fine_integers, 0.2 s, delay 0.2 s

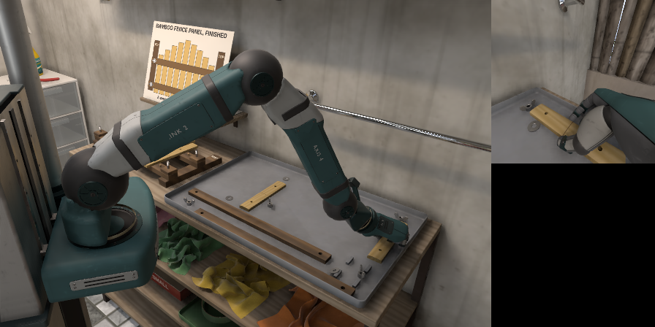R 731 18 18, 39 46 -79, 76 -65 0, 20, tips 16 21 125, 16 70 126, 6 43 74. Base. Camera 164 -665 650, 23 86 -46, 97 -26 0
73098,1827,1832,-24917,-11534,-8432,2041,1602,2147,12471,1551,7029,12596,632,4348,7394,0,0,0

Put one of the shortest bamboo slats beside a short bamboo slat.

73094,1838,3712,-24937,-11526,-8402,375,1662,3386,12233,1651,5836,12317,637,4356,6850,-3,1,4
